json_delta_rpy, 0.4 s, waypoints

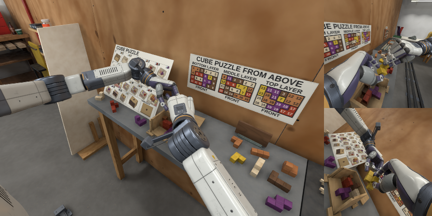R 583 31 168, 64 32 -70, 41 63 66, 7, tips 15 30 125, 15 60 126, 7 45 65, -10 42 58, -22 41 53. L 603 77 160, -42 -63 -65, -65 71 -27, 12, tips 15 -28 125, 15 -67 125, 7 -43 74, -10 -40 66, -21 -39 60. Camera 198 -224 516, 62 53 -59, 65 -76 0

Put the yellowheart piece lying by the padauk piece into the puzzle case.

{"right": {"position": {"x": -0.1, "y": -0.1, "z": 0.1}, "grip": 0.00, "thumb": {"thumb_x": 1.0, "thumb_y": 9.7, "thumb_z": -2.0}, "index": {"index_x": 1.3, "index_y": -8.8, "index_z": -2.4}, "middle": {"middle_x": 0.0, "middle_y": -0.1, "middle_z": -0.2}, "ring": {"ring_x": -0.2, "ring_y": 0.2, "ring_z": -0.1}, "little": {"little_x": 0.7, "little_y": -0.9, "little_z": 0.5}}, "left": {"position": {"x": -0.9, "y": -1.1, "z": -1.0}, "grip": 0.00, "thumb": {"thumb_x": 0.0, "thumb_y": -7.1, "thumb_z": 0.0}, "index": {"index_x": 0.5, "index_y": 6.2, "index_z": 0.1}, "middle": {"middle_x": -0.1, "middle_y": 0.0, "middle_z": 0.1}, "ring": {"ring_x": 0.0, "ring_y": 0.0, "ring_z": 0.6}, "little": {"little_x": 0.2, "little_y": 0.0, "little_z": 0.1}}}
